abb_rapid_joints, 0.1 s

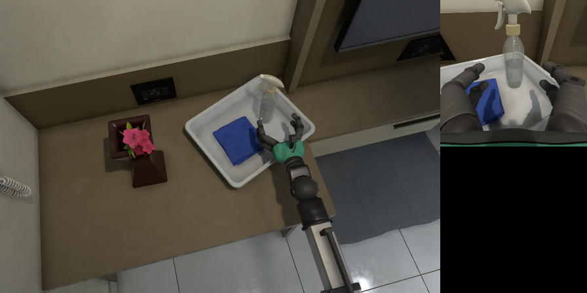R joints -44 138 138 -2 -11 92, 769 692 120, 71 68 -19, 69 -72 0, 98, tips 19 -57 147, 18 57 147, -18 57 147, -18 -57 147. Torso joints 597. Camera 225 571 1078, 36 22 -91, 51 -86 -1
MoveAbsJ [-44.0,138.4,138.4,-1.8,-11.1,91.8], vmax, fine, tool0;
g_MoveTo 98.1;
Set_thumb [18.7,-56.9,146.6];
Set_index [18.4,57.2,146.8];
Set_middle [-18.4,57.3,146.6];
Set_ring [-18.4,-57.3,146.6];
Set_torso [596.9];

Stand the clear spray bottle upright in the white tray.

MoveAbsJ [-44.0,115.6,115.6,-2.5,-7.8,92.5], vmax, fine, tool0;
g_MoveTo 98.8;
Set_thumb [18.7,-57.7,146.5];
Set_index [18.4,58.1,146.7];
Set_middle [-18.4,57.2,146.4];
Set_ring [-18.4,-57.7,146.5];
